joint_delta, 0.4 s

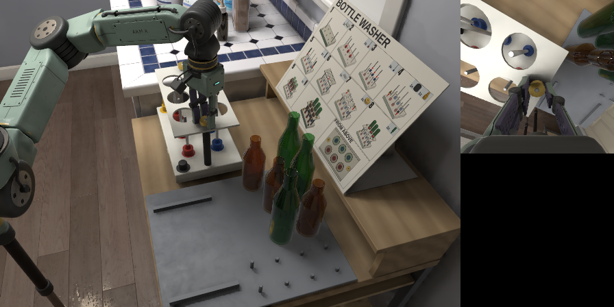R joints -71 106 72 102 -110 -104 -63, 667 139 997, 0 0 -100, 47 -88 0, 27. Torso joints 616. Base. Camera 527 -566 1582, 20 68 -70, 96 -27 1

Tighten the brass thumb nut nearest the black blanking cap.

R504494496494506494999494 B500500500
